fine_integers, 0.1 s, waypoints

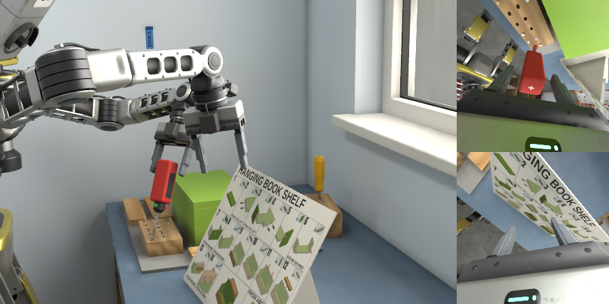R 485 -330 307, 17 0 -99, 86 -49 15, 72. L 430 44 212, -38 -40 -83, 73 -69 0, 76. Base. Camera 186 -1546 613, 24 95 -22, 97 -25 -3
48508,-32984,30698,26351,15358,2310,7164,43031,4427,21181,25764,11098,-7819,7561,0,0,0

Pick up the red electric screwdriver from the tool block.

48445,-32931,30685,26332,15321,2427,7164,41713,3146,16940,25763,11095,-7816,7561,0,0,2
